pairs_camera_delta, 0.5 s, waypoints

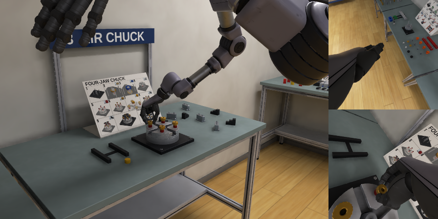R -68 57 1348, -1 96 29, -98 -6 17, 19, tips 14 29 124, 22 62 125, 5 63 125, -12 43 56, -28 40 51. L -108 -137 459, -6 68 73, 64 -54 55, 29, tips 55 -104 74, 30 -143 97, 5 -154 102, -20 -144 98, -44 -120 88. Base. Camera 1410, 1 -95 -30

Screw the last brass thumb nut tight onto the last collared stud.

R: position x=+1 y=-2 z=+3 rotation rx=+0.2 ry=+6.2 rz=+2.0 grip=-15 thumb thumb_x=+3 thumb_y=+32 thumb_z=-13 index index_x=-1 index_y=-18 index_z=-7 middle middle_x=+0 middle_y=-18 middle_z=-8 ring ring_x=+0 ring_y=-1 ring_z=+0 little little_x=+0 little_y=-1 little_z=+1 | L: position x=+0 y=+1 z=+2 rotation rx=+0.5 ry=-0.2 rz=-0.1 grip=-1 thumb thumb_x=+0 thumb_y=+0 thumb_z=+0 index index_x=+0 index_y=+0 index_z=+1 middle middle_x=+0 middle_y=+0 middle_z=+0 ring ring_x=+0 ring_y=+0 ring_z=+0 little little_x=+0 little_y=-2 little_z=-3 | base forward=+0 left=+0 turn_left=+0.0
